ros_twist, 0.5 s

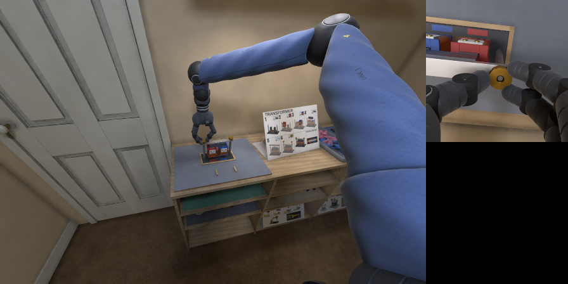R 803 -112 159, 0 0 -100, -5 100 0, 15, tips 0 -19 175, 15 21 178, -15 17 176. Camera 142 -22 627, 79 -17 -59, -21 -98 0

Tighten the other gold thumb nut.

twist: {linear: {x: -0.002, y: -0.001, z: 0.000}, angular: {x: -0.01, y: 0.00, z: -0.57}}
gripper: {position: 0.000}
thumb: {thumb_x: 0.000, thumb_y: 0.001, thumb_z: 0.001}
index: {index_x: 0.000, index_y: 0.000, index_z: 0.000}
middle: {middle_x: 0.000, middle_y: 0.006, middle_z: 0.003}
